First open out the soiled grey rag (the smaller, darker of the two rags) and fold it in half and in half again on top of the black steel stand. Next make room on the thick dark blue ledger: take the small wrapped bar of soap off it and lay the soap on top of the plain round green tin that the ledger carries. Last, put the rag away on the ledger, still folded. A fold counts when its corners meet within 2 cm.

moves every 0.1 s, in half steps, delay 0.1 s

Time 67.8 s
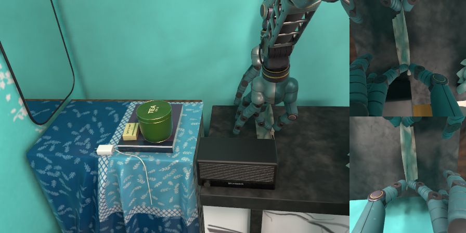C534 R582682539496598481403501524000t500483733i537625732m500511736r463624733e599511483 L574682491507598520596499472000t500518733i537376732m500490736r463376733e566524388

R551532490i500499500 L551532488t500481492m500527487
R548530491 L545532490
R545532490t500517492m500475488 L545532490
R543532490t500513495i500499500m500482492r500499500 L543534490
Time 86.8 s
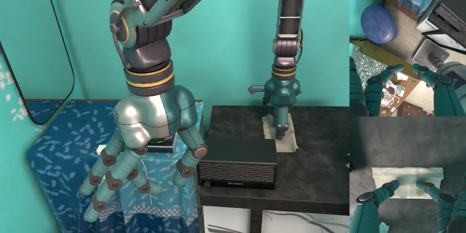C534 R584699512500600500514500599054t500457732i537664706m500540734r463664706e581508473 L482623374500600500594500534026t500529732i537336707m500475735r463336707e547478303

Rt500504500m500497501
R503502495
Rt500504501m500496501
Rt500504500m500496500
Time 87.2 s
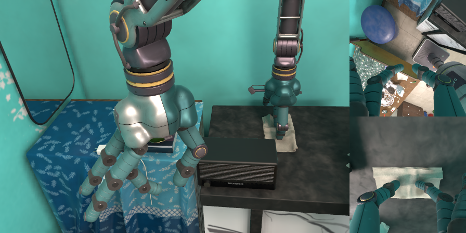C534 R584699512500600500514500599048t500460732i537664706m500537734r463664706e581508473 L482623374500600500594500534026t500529732i537336707m500475735r463336707e547478303

R501504497t500504500m500496500
R501504497t500505500m500496500
Rm500497501
Rt500504500m500497501
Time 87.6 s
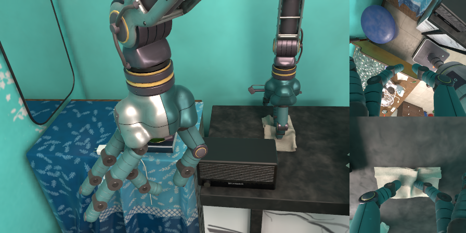C534 R584699512500600499514501599038t500465731i537664706m500532734r463664706e581508473 L482623374500600500594500534026t500529732i537336707m500475735r463336707e547478303

Rt500504500m500497501
Rt500504501m500496501
Rt500504501m500496501
Rt500504501m500496501
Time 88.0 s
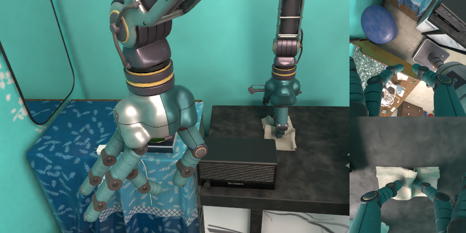C534 R584699512500600500514500599029t500469732i537664706m500527734r463664706e581508473 L482623374500600500594500534026t500529732i537336707m500475735r463336707e547478303

R503502497t500505500m500496500
Rt500505500m500496500
Rt500505500m500496500
R503504497t500504500m500496500
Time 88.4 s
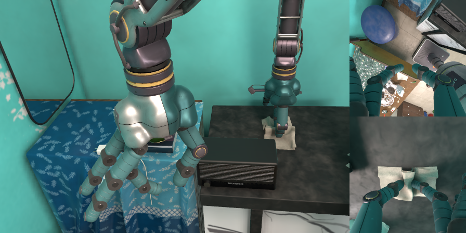C534 R584699512500600499514501599018t500475732i537664706m500522734r463664706e581508473 L482623374500600500594500534026t500529732i537336707m500475735r463336707e547478303

Rt500504500m500496500
Rt500504501m500497501
R501502497m500497501
Rt500503501m500497501
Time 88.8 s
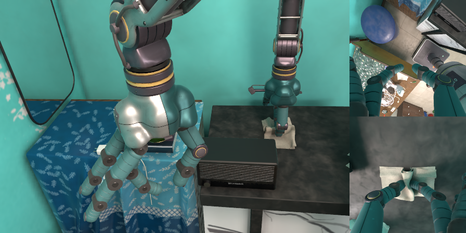C534 R584699512500600499514501599009t500480732i537664706m500517734r463664706e581508473 L482623374500600500594500534026t500529732i537336707m500475735r463336707e547478303

Rt500504500m500496500
Rt500505500m500496500
Rm500496500
R504504499t500500501m500496500
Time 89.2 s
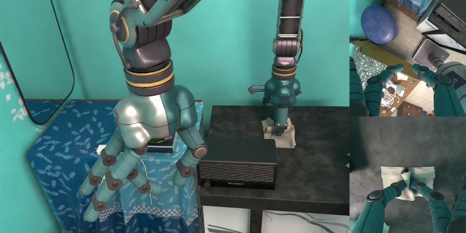C534 R584699512500600499514501599001t500484732i537664706m500513734r463664706e581508473 L482623374500600500594500534026t500529732i537336707m500475735r463336707e547478303

Rm500499500
R503504497t500506498i500496503m500491497r500496503
R503504497t500512495i500491507m500483492r500491508
Rt500516493i500490508m500476489r500490508
R503502497i500490508r500490508
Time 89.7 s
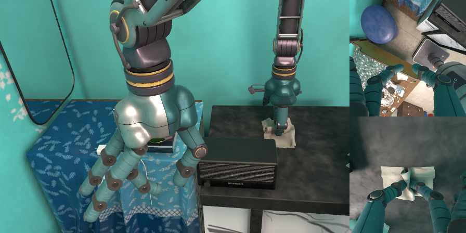C534 R584699512500600499514501599000t500484732i537658711m500513734r463659711e581508473 L482623374500600500594500534026t500529732i537336707m500475735r463336707e547478303

Ri500490507r500490508
Ri500489507r500490507
Ri500489507r500489507
Ri500489507r500490506
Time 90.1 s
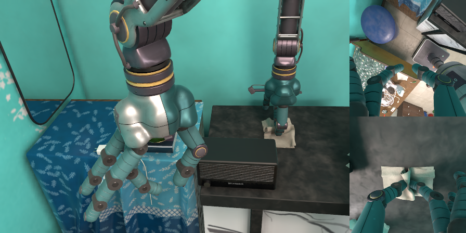C534 R584699512500600499514501599000t500484732i537645720m500513734r463646721e581508473 L482623374500600500594500534026t500529732i537336707m500475735r463336707e547478303

Ri500490506r500489506
Ri500490506r500489506
Ri500490505r500491505
Ri500491505r500492504
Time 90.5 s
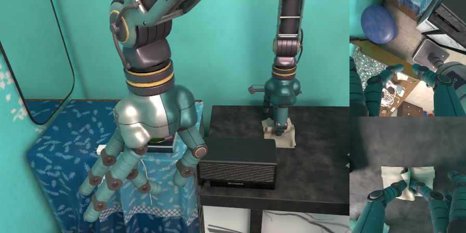C534 R584699512500600499514501599000t500484732i537635727m500513734r463634728e581508473 L482623374500600500594500534026t500529732i537336707m500475735r463336707e547478303

Ri500493504
hold
Rr500497501
hold
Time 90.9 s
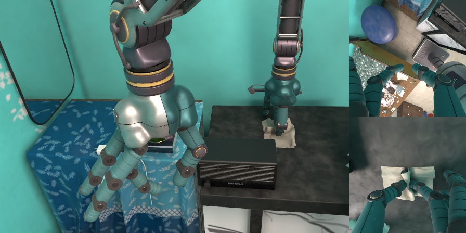C534 R584699512500600499514501599000t500484732i537625732m500513734r463625732e581508473 L482623374500600500594500534026t500529732i537336707m500475735r463336707e547478303

hold
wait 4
R503480501
R504456505
R506434511
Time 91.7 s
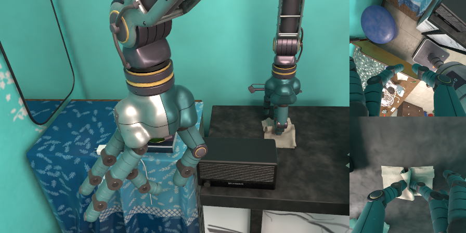C534 R584696513500600500514500599000t500484732i537625732m500513734r463624732e582505471 L482623375500600500594500534026t500529732i537336707m500475735r463336707e547478303

R504426513
R505428523
R507432534
R507436542
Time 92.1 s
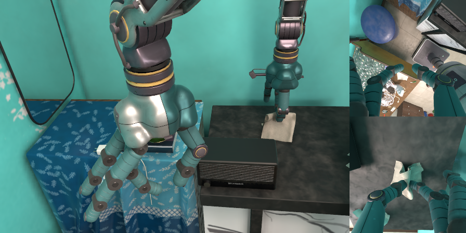C534 R585681518499600500514500599000t500484732i537625732m500513734r463624732e584497464 L482623374500600500594500534026t500529732i537336707m500475735r463336707e547478303

R508438544
R506446538
R505456530
R505474515
